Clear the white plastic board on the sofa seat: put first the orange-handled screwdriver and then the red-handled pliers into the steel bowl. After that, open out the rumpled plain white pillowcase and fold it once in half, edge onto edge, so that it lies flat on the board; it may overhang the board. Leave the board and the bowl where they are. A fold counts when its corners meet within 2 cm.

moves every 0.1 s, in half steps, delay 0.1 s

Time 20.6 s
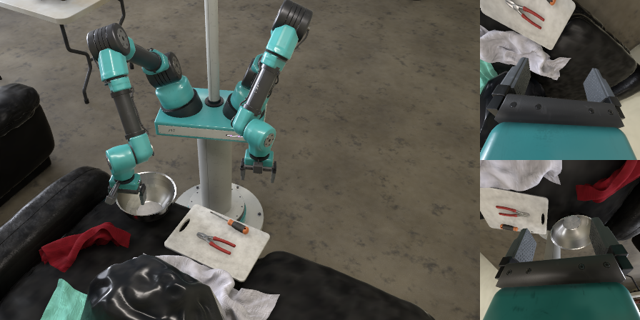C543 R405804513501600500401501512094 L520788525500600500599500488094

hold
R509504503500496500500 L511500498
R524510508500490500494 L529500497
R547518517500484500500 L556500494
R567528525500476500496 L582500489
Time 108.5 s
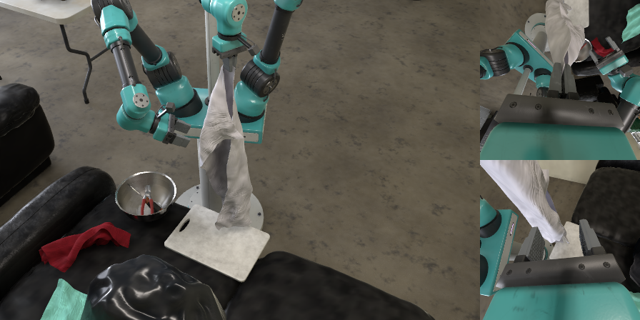C543 R460746534588547505505500400061 L494693551500600500420500440002

hold
hold
hold
hold
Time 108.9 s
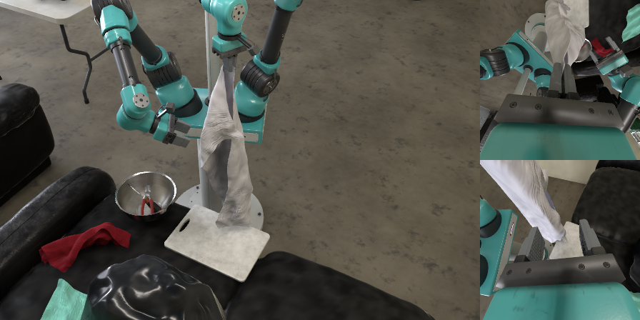C543 R460746534588547505505500400061 L494693551500600500420500440002

hold
hold
hold
hold
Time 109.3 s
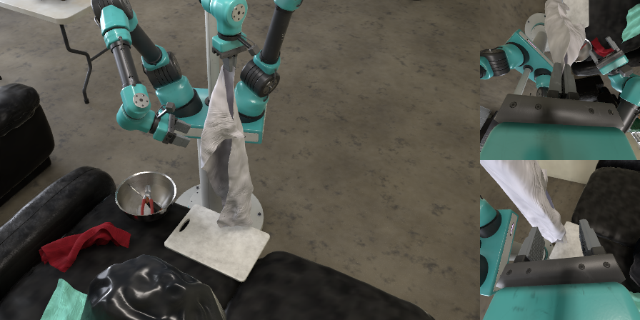C543 R460746534588547505505500400061 L494693551500600500420500440002

hold
hold
hold
hold
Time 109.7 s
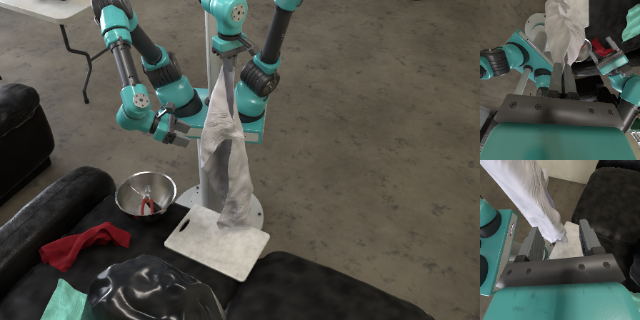C543 R460746534588547505505500400061 L494693551500600500420500440002

hold
hold
hold
hold
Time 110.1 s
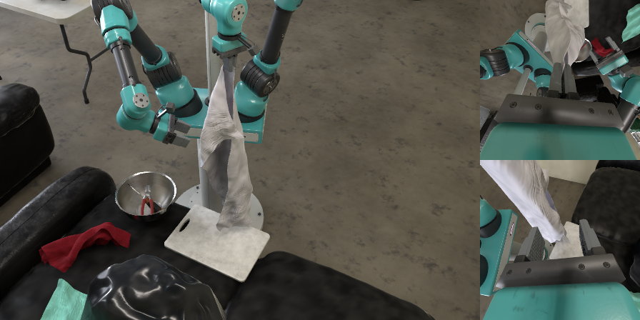C543 R460746534588547505505500400061 L494693551500600500420500440002

hold
hold
hold
hold
hold
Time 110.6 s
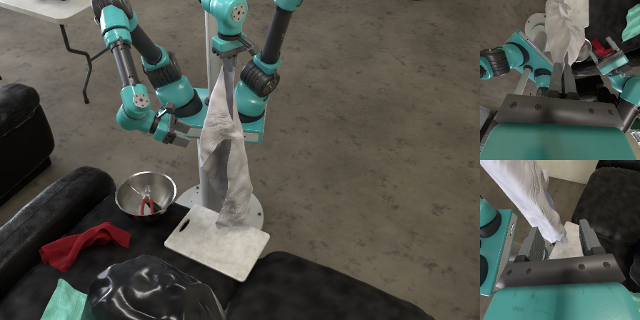C543 R460746534588547505505500400061 L494693551500600500420500440002

hold
hold
hold
hold
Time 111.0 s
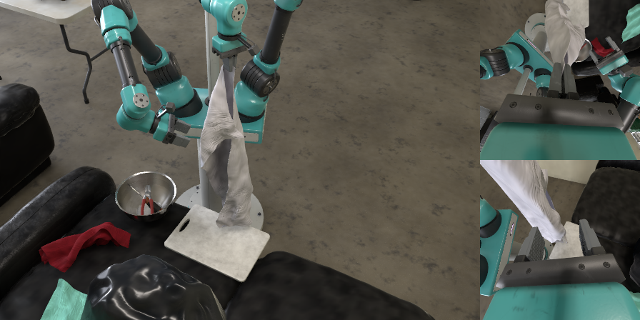C543 R460746534588547505505500400061 L494693551500600500420500440002

hold
hold
L500500500500494500500
L500500500500486500500
L500500500500476500500
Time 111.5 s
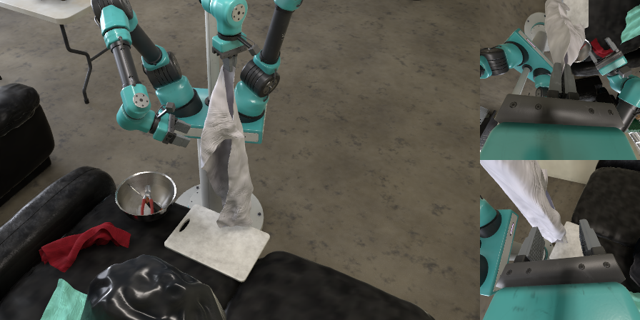C543 R460746534588547505505500400061 L494693551500600500423500437002

L500498500500468500500
L500498500500460500500
L500500500500452500500
L500500500500444500500
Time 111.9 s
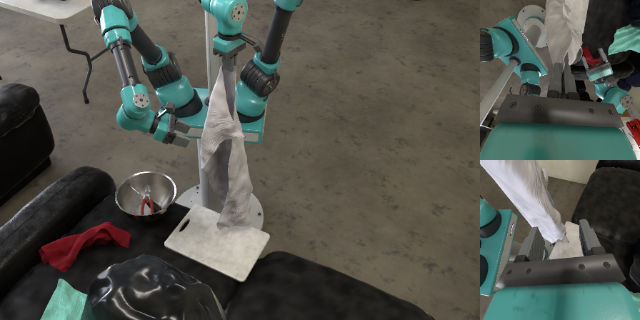C543 R460746534588547505505500400061 L494693551500600500445500417002

L500500500500438500500
L500500500500436500500
L500500500500434500500
L500498500500432500500
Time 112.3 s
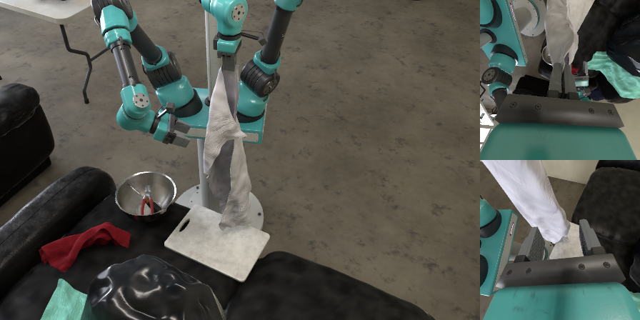C543 R460746534588547505505500400061 L494693551500600500489500401002

L500498500500432500500
L500500500500432500500
L500500500500432500500
L500500500500434500500
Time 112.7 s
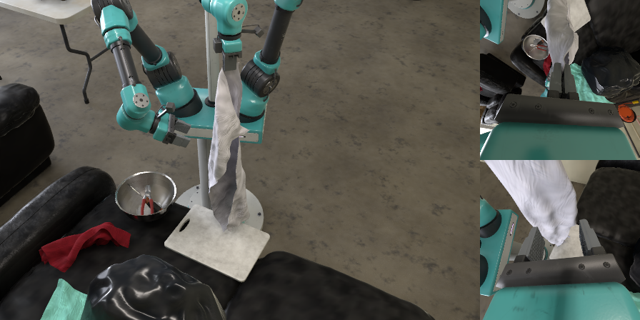C543 R460746534588547505505500400061 L494693551500600500539500408002

R501498502 L500500500500434500500
R503496512499500503500 L500500500500432500500
R508492526500500507500 L500500500500432500500
R509486539499502510500 L500500500500432500500
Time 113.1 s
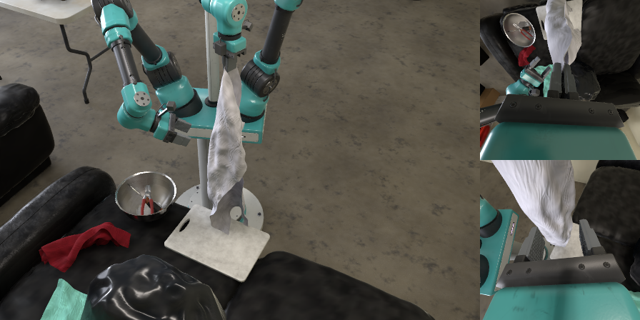C543 R461745536587549505505500400061 L494693551500600500579500438002

R512484547499502513500 L500500500500432500500
R513482552499502513500 L500498500500432500500
R514484551500502514500 L500498500500434500500
R514484551500502514500 L500500500500434500500
